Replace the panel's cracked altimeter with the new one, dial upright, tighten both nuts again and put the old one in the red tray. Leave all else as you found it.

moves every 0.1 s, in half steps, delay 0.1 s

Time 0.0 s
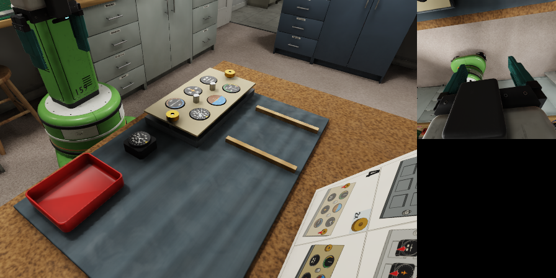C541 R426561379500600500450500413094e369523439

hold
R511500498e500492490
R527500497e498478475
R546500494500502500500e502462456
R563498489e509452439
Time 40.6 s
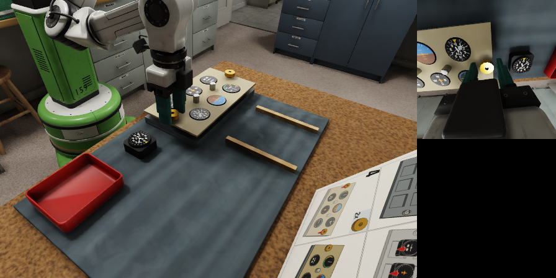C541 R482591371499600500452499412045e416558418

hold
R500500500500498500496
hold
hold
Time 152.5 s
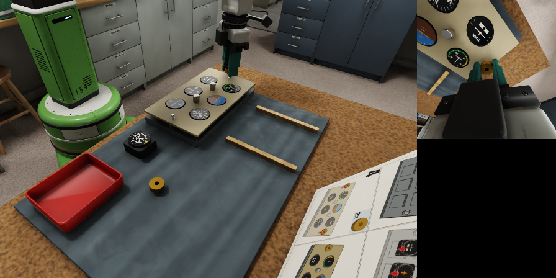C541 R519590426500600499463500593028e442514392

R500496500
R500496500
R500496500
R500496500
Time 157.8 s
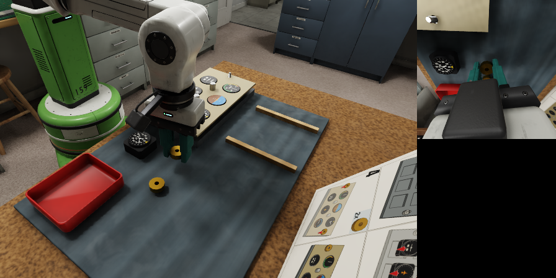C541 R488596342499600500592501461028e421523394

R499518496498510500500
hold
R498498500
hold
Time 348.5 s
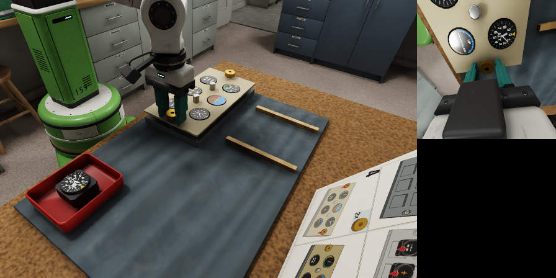C541 R482592371500600500586500449040e403511394

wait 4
R500500502500500500496
hold
R502500500
hold
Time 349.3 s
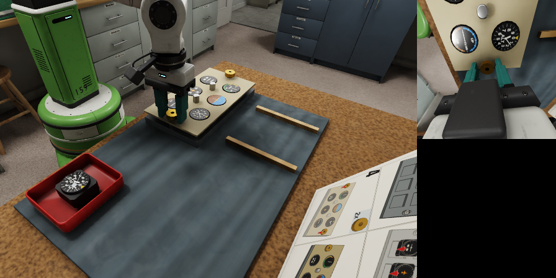C541 R482592371500600500589500455040e403510394

R500500500500500500496
hold
R500498500500500500496
hold
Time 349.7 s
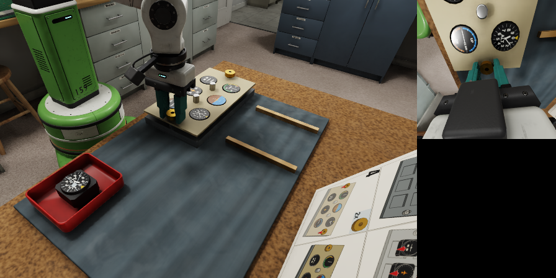C541 R483592371500600500589500455032e403510394

R500498500500500500496
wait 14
R500496500
hold
hold
R500498500500516500500
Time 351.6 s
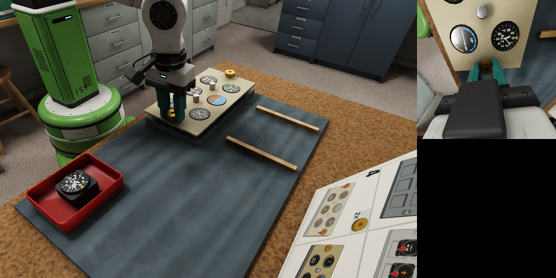C541 R483592370500600500589500455029e403510394

R500498500500534500500
R500498500500554500500
R500498500500568500500
R500498500500576500500e497516506
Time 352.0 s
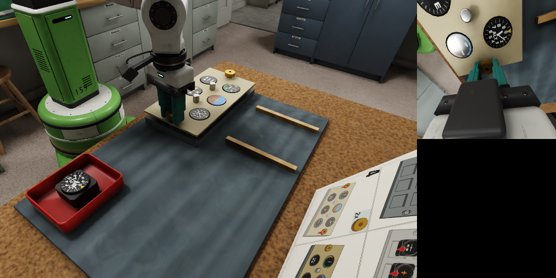C541 R482592371500600500572500430029e403512395

R500498500500578500500
R500498500500576500500
R500498500500576500500
R500498500500576500500e497520508
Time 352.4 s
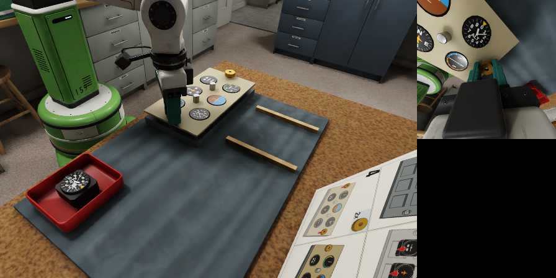C541 R482592371500600500523500403029e402517396

R500498500500578500500
R500498500500578500500
R500498500500576500500
R500498500500576500500e501522508
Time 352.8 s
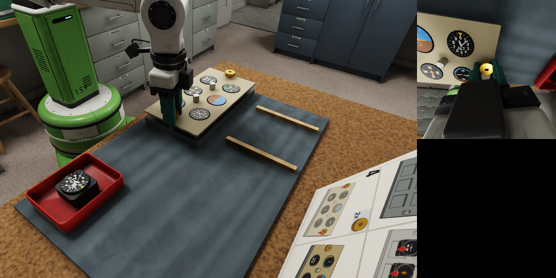C541 R482592371500600500466500406029e402522398

R500496500500576500500
R500498500500576500500
R500498500500578500500
R500496500500578500500e504526511
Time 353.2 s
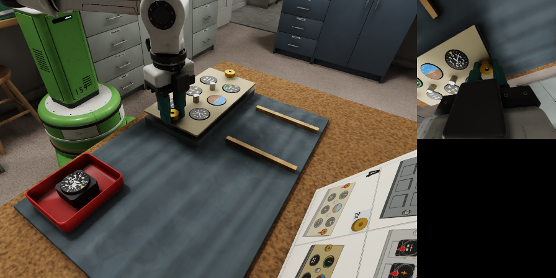C541 R482592371500600500421500439029e402528400

R500496500500576500500
R500496500500576500500e504524511
R500496500500578500500
R500496500500576500500
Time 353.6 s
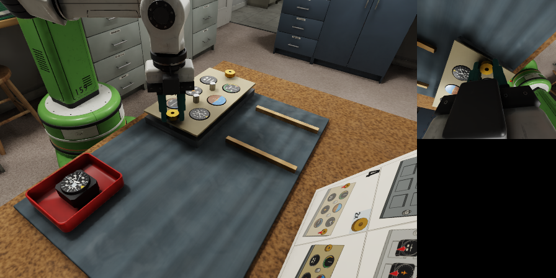C541 R483592371500600500400500492029e403534403

R500496500500574500500e508524512
R500496500500560500500
R500496500500544500500
R500496500500524500500
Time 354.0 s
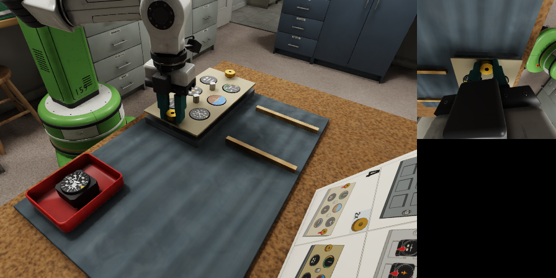C541 R483592371500600500408500539029e404540406

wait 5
R500494500
hold
hold
R500494500500500500515
R500494500500500500510
hold
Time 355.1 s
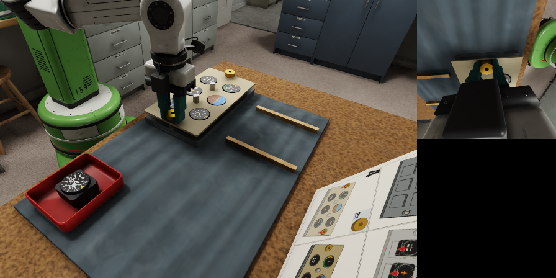C541 R483592371500600500411500546029e405541406

hold
hold
hold
hold
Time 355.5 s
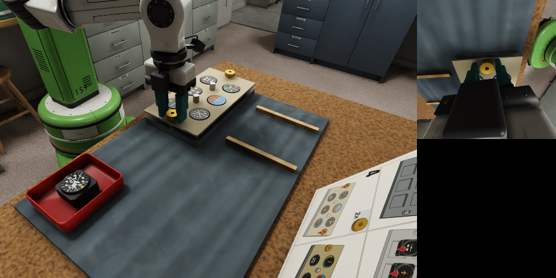C541 R483591371500600500411500546039e405541406

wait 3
R500502500
hold
hold
R500500502
hold
R500500500500498500500
R500500500500484500500
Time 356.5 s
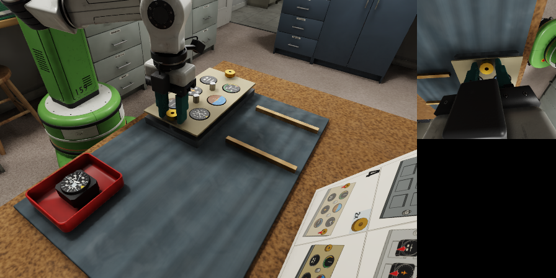C541 R483592371500600500411500546039e405541406

R500500500500466500500
R500498500498436500500e488470486
R500498500500410500500
R498498500500398500500
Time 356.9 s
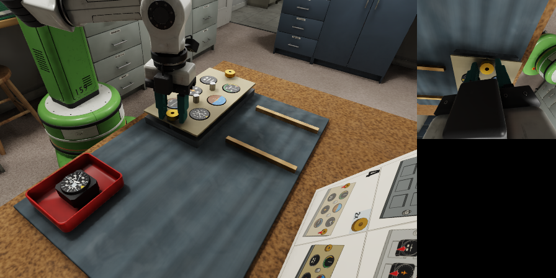C541 R483592371500600500402500521039e404538405

R500500500500394500500e491458480
R500498500500394500500
R500498500500394500500
R500500502500396500500e497462485
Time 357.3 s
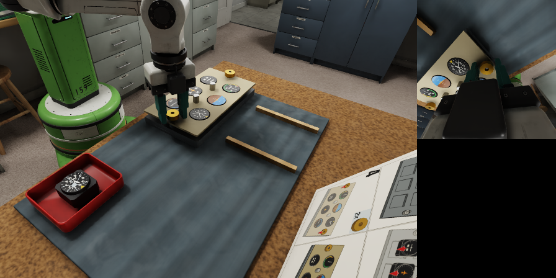C541 R483592371500600500416500446039e402529401

R500498500500396500500
R500498500500394500500
R500500500500394500500e500466488
R500500502502396500500
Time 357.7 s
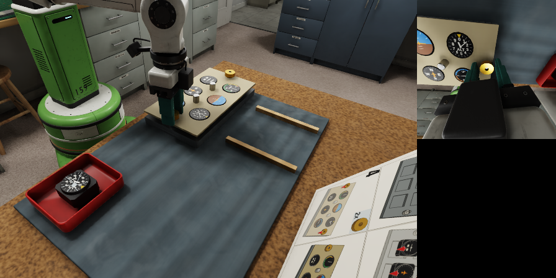C541 R482592371500600499478499402039e402522398

R500498500500396500500
R500500500500394500500e504466489
R500498500500394500500
R500498500500396500500
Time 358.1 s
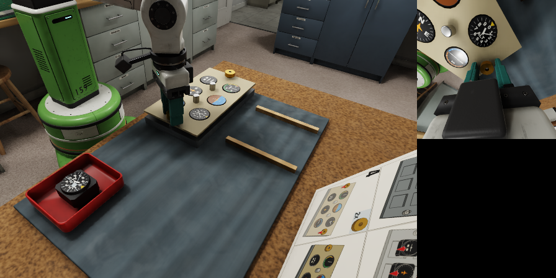C541 R483592371500600500553500415039e402514395

R500498500500396500500e503468492
R500500502500394500500
R500498500500394500500
R500500500500396500500
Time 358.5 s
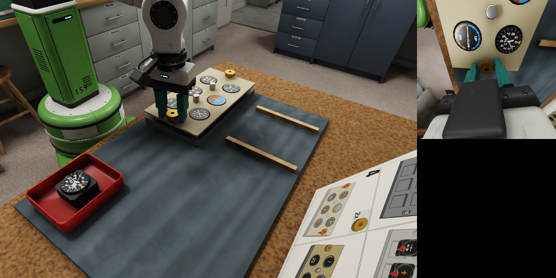C541 R483592371500600500597500477039e404508393

R500498500500400500500e509476494
R500500502500422500500
R500498500500450500500
R500500500500476500500
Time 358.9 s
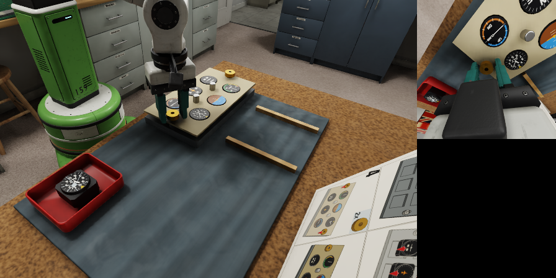C541 R483592371500600500589500545039e405503392

hold
hold
R500498500
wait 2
R500500500500500500496
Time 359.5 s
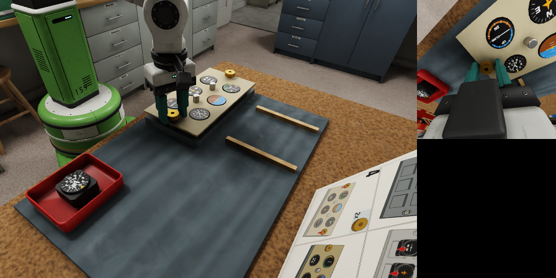C541 R483592371500600500584500554039e405503392

hold
hold
hold
R500498500500500500496
hold
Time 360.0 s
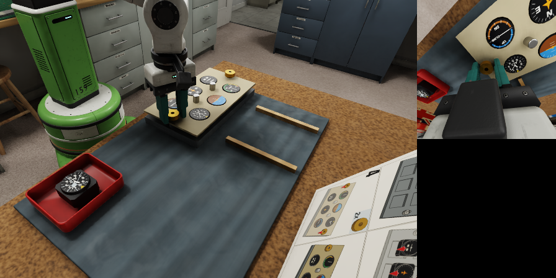C541 R483592371500600500584500555031e405503392

R500500500500500500496
hold
R500500502500500500496
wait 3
R500500500500516498500
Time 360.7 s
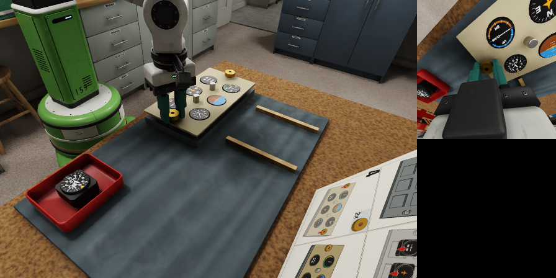C541 R483592371500600500584500554029e405503392

R500502502500534498500
R500502502500554500500e498508502
R502502502502572500500
R500502502502580500500
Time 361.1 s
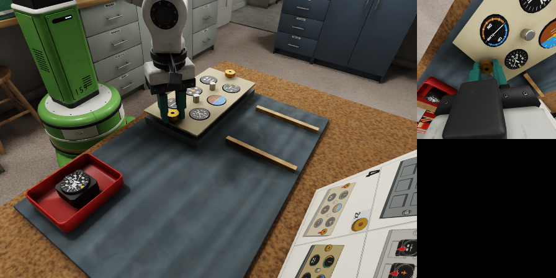C541 R483592370500600500594500534029e405504392

R500502502500582500500
R500502500500582500500
R500502502500582500500e495518505
R500502500500582500500
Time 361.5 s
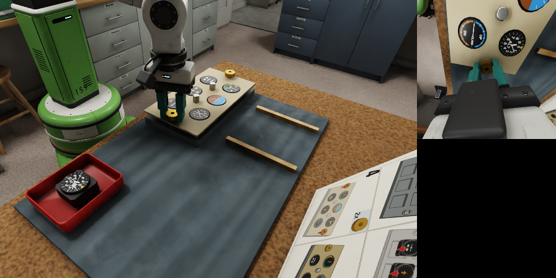C541 R483592370500600500597500475029e403509394

R500502500500582500500
R500502500500580500500
R500502500500580500500e495522507
R500502500500582498500
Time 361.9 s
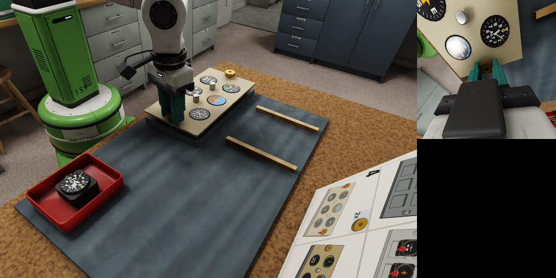C541 R482592371500600500566500425029e403513395

R500502500500582500500
R500502500500582500500e499524508
R502502502500582500500
R502500500500580500500
